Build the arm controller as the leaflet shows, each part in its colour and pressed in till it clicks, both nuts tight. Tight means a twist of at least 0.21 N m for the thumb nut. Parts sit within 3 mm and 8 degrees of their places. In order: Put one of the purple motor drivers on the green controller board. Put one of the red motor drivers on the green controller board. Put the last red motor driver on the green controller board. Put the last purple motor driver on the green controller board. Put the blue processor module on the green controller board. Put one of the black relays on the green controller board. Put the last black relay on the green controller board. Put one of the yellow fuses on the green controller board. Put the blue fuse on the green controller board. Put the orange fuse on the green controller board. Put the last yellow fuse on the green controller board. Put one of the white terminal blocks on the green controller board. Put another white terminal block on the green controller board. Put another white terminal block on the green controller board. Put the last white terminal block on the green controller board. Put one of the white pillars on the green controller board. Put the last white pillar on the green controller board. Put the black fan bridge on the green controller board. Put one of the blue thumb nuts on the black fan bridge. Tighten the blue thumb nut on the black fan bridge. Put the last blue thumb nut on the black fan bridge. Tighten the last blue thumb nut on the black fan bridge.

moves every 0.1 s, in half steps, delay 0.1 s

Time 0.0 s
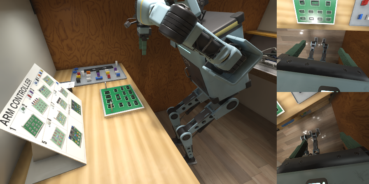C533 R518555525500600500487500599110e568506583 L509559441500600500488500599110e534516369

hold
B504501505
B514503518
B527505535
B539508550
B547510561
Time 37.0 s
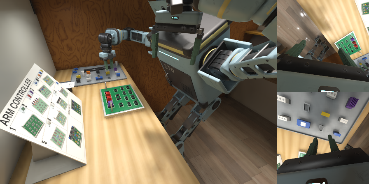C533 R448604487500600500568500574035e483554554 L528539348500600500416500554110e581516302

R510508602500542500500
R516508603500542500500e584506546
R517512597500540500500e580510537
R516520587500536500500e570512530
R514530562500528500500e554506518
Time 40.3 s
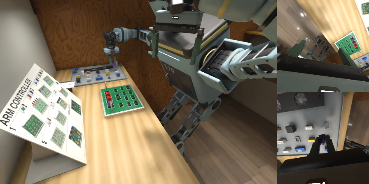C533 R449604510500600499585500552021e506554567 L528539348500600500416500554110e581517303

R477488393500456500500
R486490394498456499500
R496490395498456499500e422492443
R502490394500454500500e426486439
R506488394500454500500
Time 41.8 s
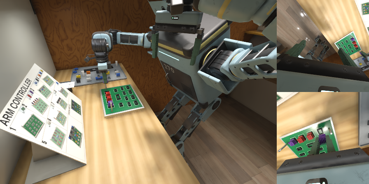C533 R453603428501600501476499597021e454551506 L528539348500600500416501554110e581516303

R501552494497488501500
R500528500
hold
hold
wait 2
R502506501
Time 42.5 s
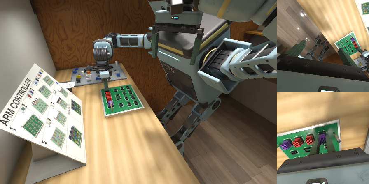C533 R453612426501600500467500594021e454557504 L528539348500600500416500554110e581516303

R502514501502498501500
R500520500
R500522500
R502524501
R501528503
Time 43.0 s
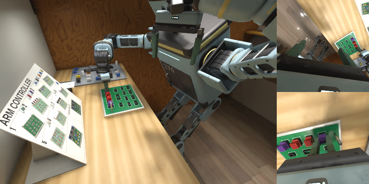C533 R453616426500600500466500594021e454558504 L528539348500600500416500554110e581516303

R501528503e500506500
hold
R502514501
R502506501
R502504501
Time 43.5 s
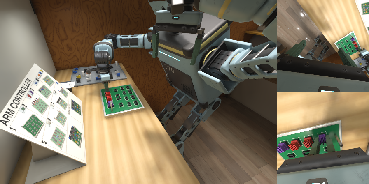C533 R453617426500600500466500594021e454558504 L528539348500600500416500554110e581517303

hold
hold
R502504501501500498510
hold
hold
hold
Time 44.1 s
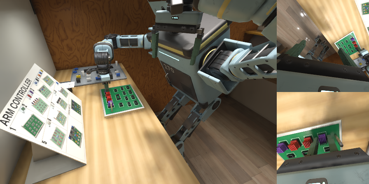C533 R454617426500600501466500594031e454558504 L528539348500600500416500554110e581517303

R500492500
R498478499
R497462501500502500500
R499444502500504500500
R492434514500520500500
R481434538500546500500
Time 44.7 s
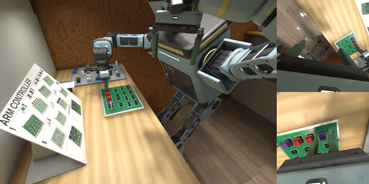C533 R453609427500600501468499595031e454555504 L528539348500600500416500554110e581517303

R470454563500562500514e515476556
R462484582500568500500e522486572
R458506589500568500519
R455514589500568500500
R456516592501568498508
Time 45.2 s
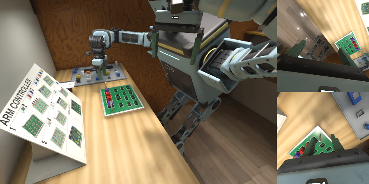C533 R445600444500600500522500598058e459550520 L528539348500600500416500554110e582516302

R456514592502568501500
R456514592502568501500
R457516590502566501500
R461524583502564501500
R468540567502562501500
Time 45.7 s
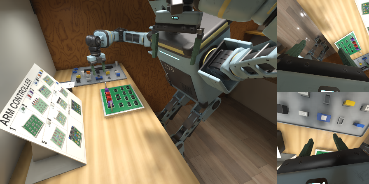C533 R432604469501600500577499564066e468553537 L528539348500600500416500554110e582516302

R479550546502548501500
R489550524500524500500
R496534507499508502500
R500516500
hold
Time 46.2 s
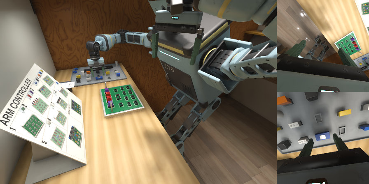C533 R427616479501600500594499533066e472557542 L528539348500600500416500554110e582516302

hold
hold
hold
R499510502
R499522502
R499524502502500501500e498498499
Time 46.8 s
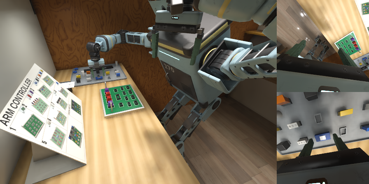C533 R427618479500600500594500533066e472557542 L528539348500600500416500554110e582516302

R500518500
R500508500
hold
hold
R500502500500500500475
hold
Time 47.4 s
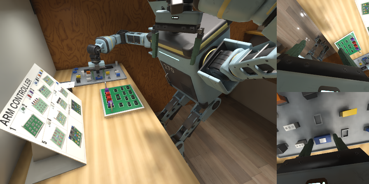C533 R427621479500600500594500533066e472557542 L528539348500600500416500554110e581517303

R500500500
hold
hold
hold
R500490500
R500476500
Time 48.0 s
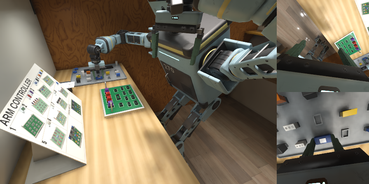C533 R427621479500600500594500533051e472557542 L528539348500600500416500554110e581517303

R501456498500496500500
R503436495500490500500
R512422482498476499500
R522420464498460499500
R537440441500450500500
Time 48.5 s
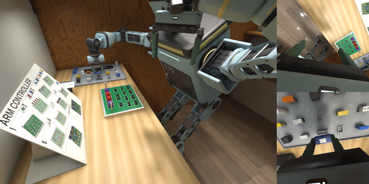C533 R428607478500600500591500542051e472554542 L528539348500600500416501554110e581517303

R552466423501448498500e471484461
R556486415501450498500e470486458
R557496413500450500500
R557502413500450500500
R557502413498450499500
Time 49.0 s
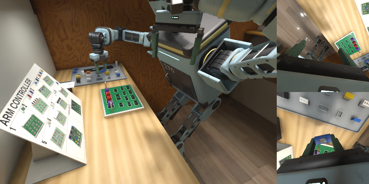C533 R442598458499600500561500579051e464550532 L528539348500600500416500554110e581516303

R558500411498450499500
R560500412500450500500e469492424
R559500414500452500500e473492421
R559500414498452499500e478492417
R557504413498450499500
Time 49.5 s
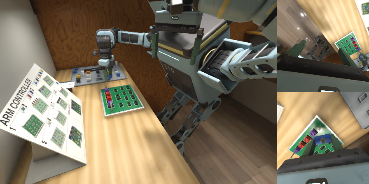C533 R458598434499600500518500598051e456549511 L528539348501600500416501554110e581517303

R554512418500450500500
R547536432500452500500
R532558451498458499500
R516560475498472499500
R507548492500488500500
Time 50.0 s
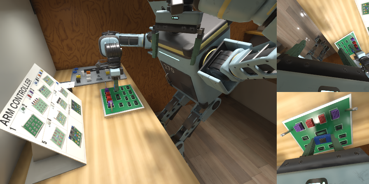C533 R472606415500600500473500596051e452553490 L528539348500600500416500554110e581517303

R501526498500496500500
hold
R500500500
hold
hold
R501508503500502500500
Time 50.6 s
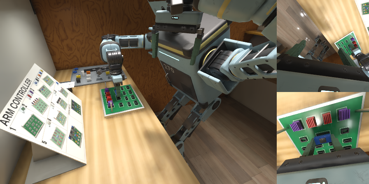C533 R473612414500600500467500594051e452557489 L528539348500600500416500554110e581517303

R500516504
R498522504
R500522500
R500522500
R500526500
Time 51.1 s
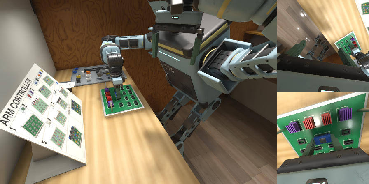C533 R472616414499600500468500595051e453559489 L528539348500600500416500554110e581517303

R500526500
R499520502
R499514502
R499506502
R500504500e499492502
Re499492502
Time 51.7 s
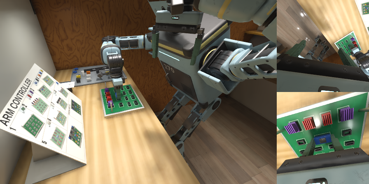C533 R473617414499600500468500595051e453559489 L528539348500600500416500554110e581517303

hold
hold
R500500500500500500500
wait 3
R500500500500500500510
hold
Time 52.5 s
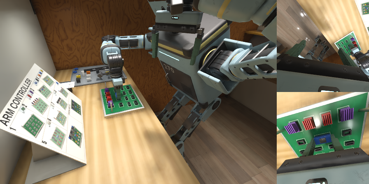C533 R473617414499600500468500595051e452558489 L528539348500600500416500554110e581517303

hold
R500490500
R500478500
R499458502501502498500
R496440503501506498500
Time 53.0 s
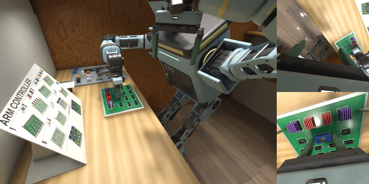C533 R473615414499600499468500595061e452557489 L528539348500600500416500554110e581517303

R476434514500520500500
R452442533500536500496
R430466548500542500500
R419490556500544500496
R415500558500544500500e509498558
